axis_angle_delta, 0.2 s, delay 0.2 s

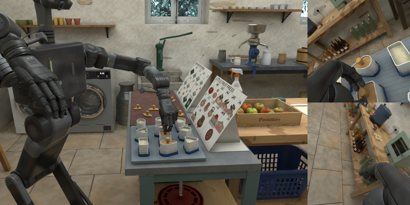R 371 -361 362, 0 0 -100, 100 0 0, 96, tips 15 -12 123, 21 106 124, 4 106 125, -13 107 122, -28 104 102. L 460 201 97, 1 -3 -100, -71 70 -3, 19, tips 14 -30 124, 24 -64 125, 6 -64 125, -10 -42 58, -22 -40 53. Base. Camera 902 -796 587, -43 85 -32, 89 45 0

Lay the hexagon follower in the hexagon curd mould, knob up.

right position: 0.0 0.0 0.0; rotation: -0.50 -0.87 -0.02 0.1
left position: -0.8 4.3 3.3; gripper: 3.0; thumb: 0.1 0.8 0.0; index: 0.0 -0.7 0.0; middle: 0.0 -0.7 0.0; ring: 0.0 0.1 0.5; little: 0.0 0.1 0.6
base: 0.0 0.0 0.0
